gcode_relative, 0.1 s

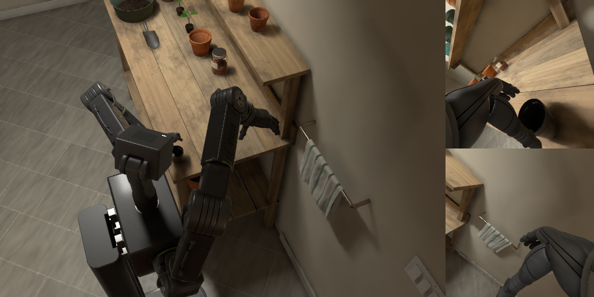R 407 56 636, 0 0 -100, 100 0 0, 81, tips 13 -10 103, 18 89 104, 3 90 105, -11 90 102, -24 88 86. L 250 503 86, 13 12 -98, -73 -66 -18, 81, tips 13 10 103, 18 -89 104, 3 -90 105, -11 -90 102, -24 -88 86. Camera 23 -661 1623, 22 56 -80, 93 -36 0

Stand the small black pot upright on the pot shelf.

T2 G91 G1 X0.6 Y0.7 Z-10.2
